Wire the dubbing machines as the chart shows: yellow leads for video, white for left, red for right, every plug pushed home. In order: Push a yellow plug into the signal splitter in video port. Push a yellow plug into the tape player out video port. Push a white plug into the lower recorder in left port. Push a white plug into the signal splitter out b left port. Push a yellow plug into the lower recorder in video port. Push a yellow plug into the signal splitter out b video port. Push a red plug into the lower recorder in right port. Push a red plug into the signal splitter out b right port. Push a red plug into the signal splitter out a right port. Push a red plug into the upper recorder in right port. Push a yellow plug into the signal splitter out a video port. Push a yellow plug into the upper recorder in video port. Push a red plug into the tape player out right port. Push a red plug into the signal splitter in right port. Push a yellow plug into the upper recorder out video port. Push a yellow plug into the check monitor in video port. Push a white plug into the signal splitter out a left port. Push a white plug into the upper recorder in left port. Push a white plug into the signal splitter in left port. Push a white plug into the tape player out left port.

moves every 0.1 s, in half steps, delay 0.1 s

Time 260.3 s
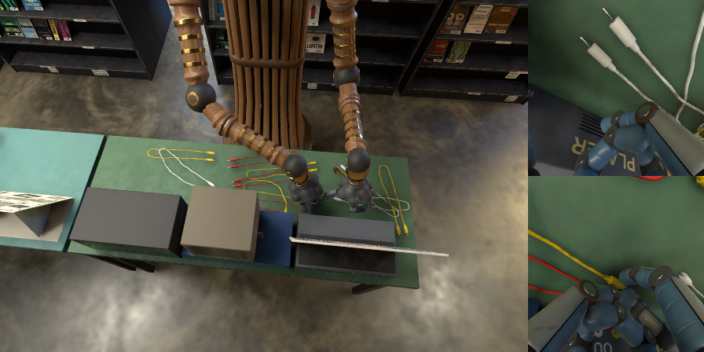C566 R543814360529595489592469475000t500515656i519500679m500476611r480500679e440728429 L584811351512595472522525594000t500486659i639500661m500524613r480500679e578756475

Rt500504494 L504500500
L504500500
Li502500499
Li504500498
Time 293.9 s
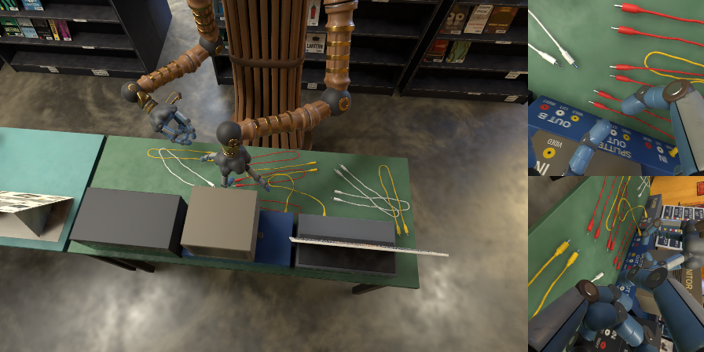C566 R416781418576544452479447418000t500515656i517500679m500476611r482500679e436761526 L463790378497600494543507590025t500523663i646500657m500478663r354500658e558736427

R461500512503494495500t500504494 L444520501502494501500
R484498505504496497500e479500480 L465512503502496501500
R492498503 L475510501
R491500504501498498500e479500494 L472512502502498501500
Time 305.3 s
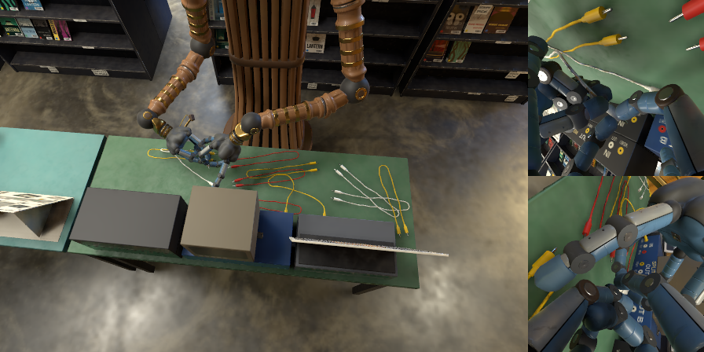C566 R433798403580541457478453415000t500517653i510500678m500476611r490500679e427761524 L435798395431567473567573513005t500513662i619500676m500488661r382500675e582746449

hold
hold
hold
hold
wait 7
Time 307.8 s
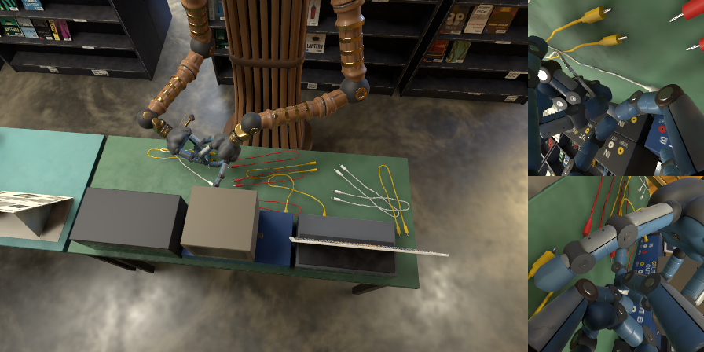C566 R433798403580541457478453415000t500516652i509500678m500476611r490500679e427761524 L435798395431567473567573513005t500513662i619500676m500488661r382500675e582746449

hold
hold
Lm501505497
hold
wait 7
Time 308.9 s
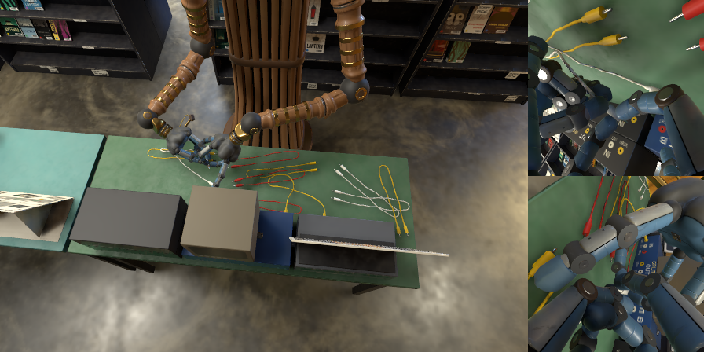C566 R433798403580541457478453415000t500517652i509500678m500475611r490500679e427761524 L435798395431567473567573513005t500513662i619500676m500488661r382500675e582746449

hold
hold
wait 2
Lt500498499m501504497
Lt500499500m500501499
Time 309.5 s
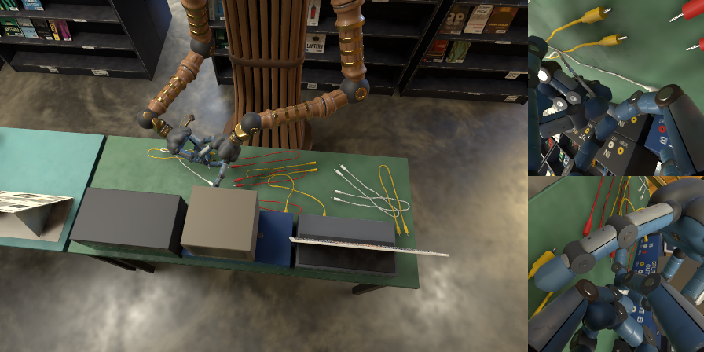C566 R433798403580541457478453415000t500517652i509500678m500476611r490500679e427761524 L435798395431567473567573513005t500513662i619500676m500488661r382500675e582746449

L502498501t500501500m500499500
Lt500502500m500498500
Lt500503500m500498500
Lt500503500m500497500
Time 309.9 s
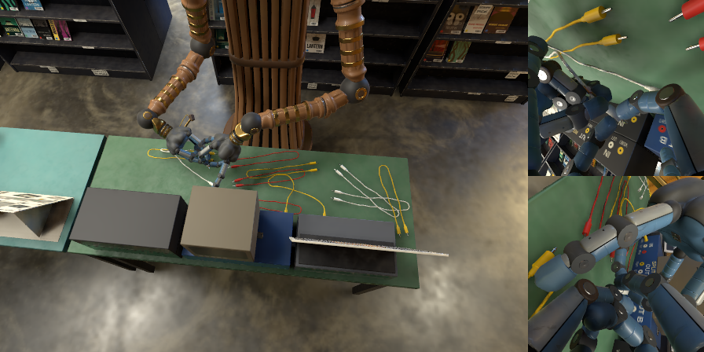C566 R433798403580541457478453415000t500517652i509501678m500476611r490501679e427761524 L435798395431567473567573513008t500515662i619500676m500487661r382500675e582746449

Lt500506500i505500497m500494501r495500498
Lt500506500i515500491m500492501r484500491
Li519500488r480500488
Li518500488r482500488
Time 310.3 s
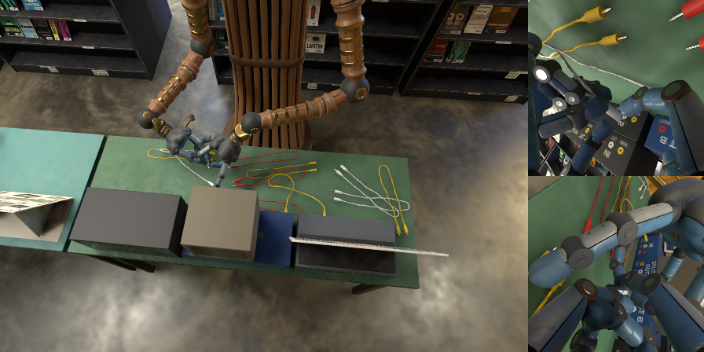C566 R433798403580541457478453415000t500517652i509501678m500475611r490501679e427761524 L435798395431567473567573513021t500521662i628500670m500480662r372500670e582746449

Li511500492r488500491
L503500499i508500494r493500494
L504498497i505500496r496500496
L508496497t500501501r497500498
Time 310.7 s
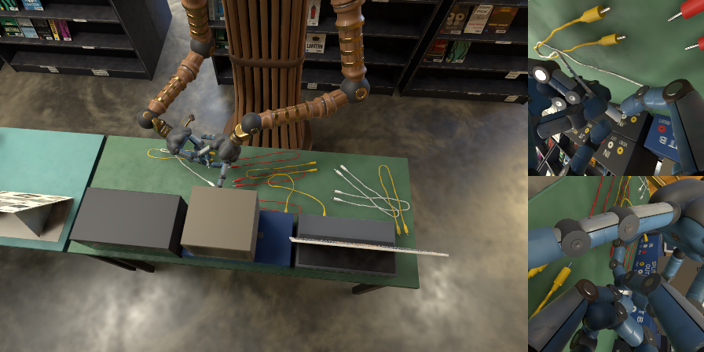C566 R433798403580541457478453415000t500516652i509501678m500476611r490501679e427761524 L436798395431567473567573513024t500522662i644500659m500478662r356500659e582746449

L513490500m500499501
L523482503
L531476504i501500499
L536474509
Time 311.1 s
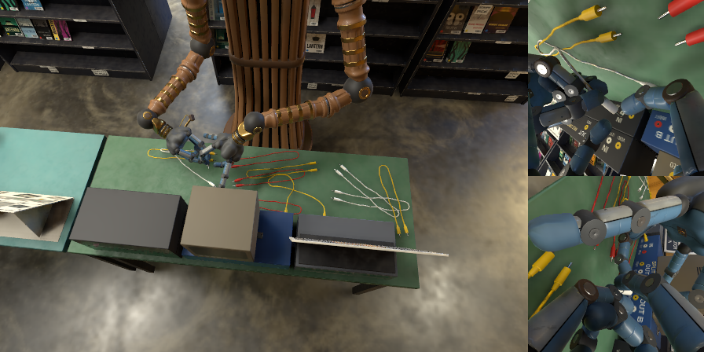C566 R433798403580541457478453415000t500517652i509501678m500476611r490501679e427761524 L439795394431567473567573513025t500523663i645500659m500477663r354500657e585745449

L533474510
L521482506i502500498
hold
hold
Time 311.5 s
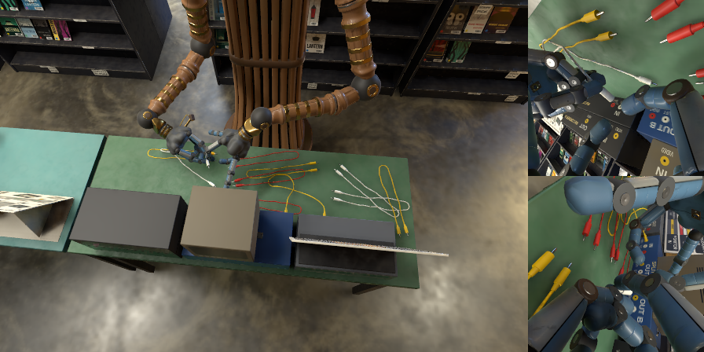C566 R433798403580541457478453415000t500517652i509501678m500476611r490501679e427761524 L445791396431567473567573513026t500523663i644500659m500477663r354500658e592743450

hold
Li503500497
hold
R499498502500502504500 L503498504503502499500
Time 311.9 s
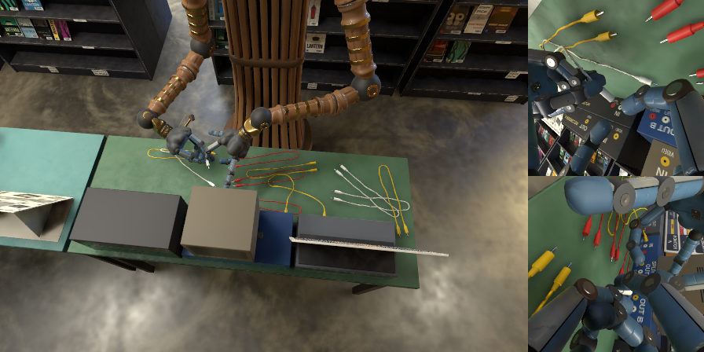C566 R433798403580541457478453415000t500517652i509501678m500476611r490501679e427761524 L445791396431567473567573513026t500523663i644500660m500477663r354500658e592743449

R496498503499506511500 L507494504504508497500
R493498501499510520500 L510492503506514496500
R491496496501512525500 L510490503509516496500
R487496491500514527500e492494530 L507490504512518495500
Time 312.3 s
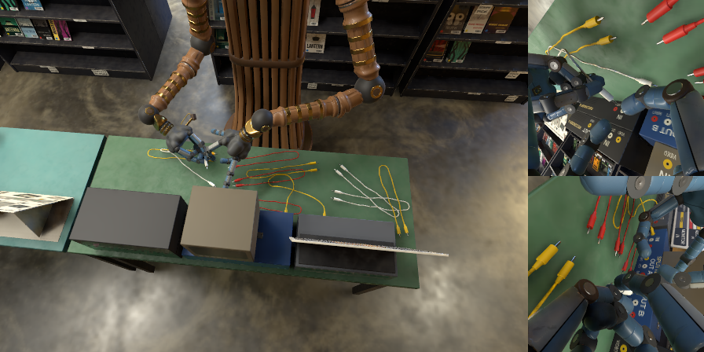C566 R431798403573549453479451416000t500517652i509501678m500476611r490501678e427760528 L446791396431570481569571511026t500523663i644500660m500477663r354500658e593739444

R481498488499514529500 L505490503512520495500
R479498487501514530500 L504492502512520495500
R478498482501514530500 L502494501513520493500
R477498479499514529500 L500494500511522492500
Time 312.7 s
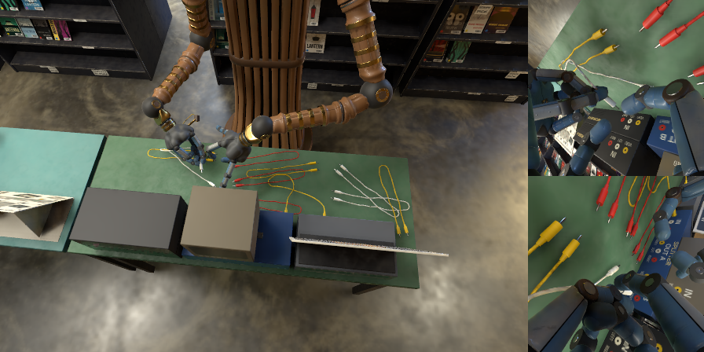C566 R426799399556563446481447417000t500517652i509501678m500476611r490501678e426759534 L447789397433574496574567507026t500523663i644500660m500477663r354500658e594729430

R473500478499514529500 L501496498510522494500
R472500475501514530500 L497496496512520495500
R473500473501514530500 L493498496512520495500
R470502471498514530500 L488500496512520495500
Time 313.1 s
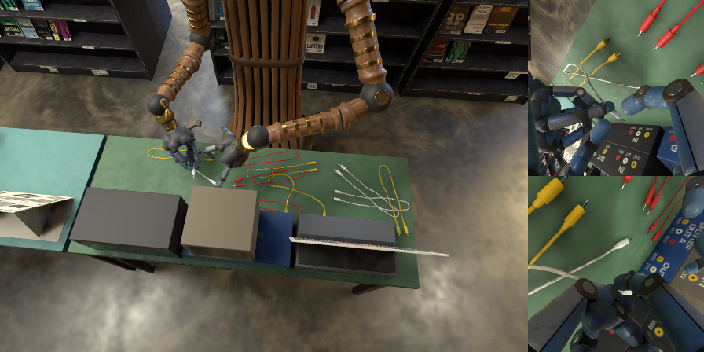C566 R420799393535573442485443419000t500517652i509501678m500475611r490501679e426759534 L446789397437577513577563500026t500523663i644500660m500477663r354500658e590719419

R463510466499514529500 L485500495512520495500
R456520458501514530500 L481498493510520494500
R454528448501514530500 L479500489510518494500
R458530445500512527500 L479502489510516494500
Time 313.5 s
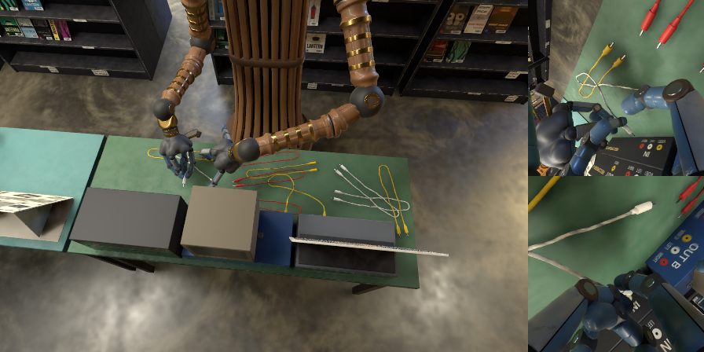C566 R410803384512579440490440420000t500516652i509501678m500476611r490501679e426760529 L443789396444578529580560493026t500523663i644500660m500477663r354500658e580715412

R464528446499512524500 L481502493509514496500
R478520451500510518500 L484500496506512496500
R491510455500506509500 L486500497504510497500
R497502470500502504500 L490500497503506499500
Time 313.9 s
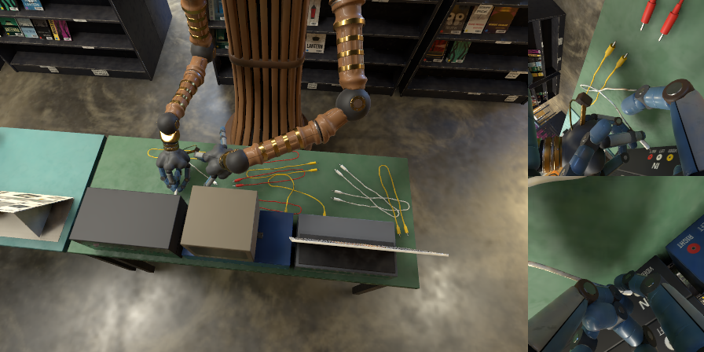C566 R403809372496579439493439421000t500517652i509501678m500476611r490501678e428761518 L439790394450577540581558489026t500523663i644500660m500477663r354500658e569713407

L498500499501502498500
R503498499
hold
hold
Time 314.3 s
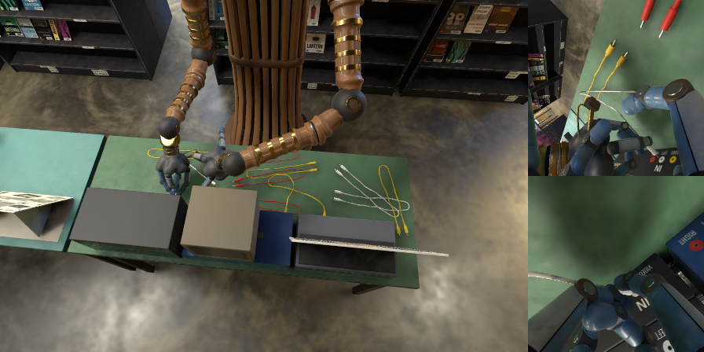C566 R402809369495579439494439421000t500517652i509501678m500476611r490501678e429762514 L438790394452577541581557488026t500523663i644500660m500477663r354500658e565712406

R503498499
R504500496
R504500496
R502498496
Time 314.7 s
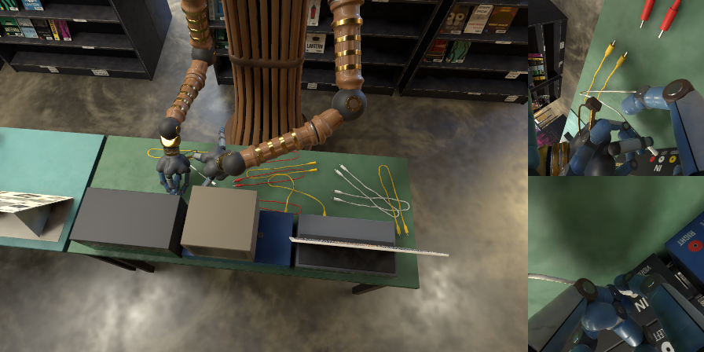C566 R403809368495579439494439421000t500517652i509501678m500476611r490501679e429762513 L438790394452577541581557488026t500523663i644500660m500477663r354500658e565712406

R500496496
R500498496
R500498496
R500498496
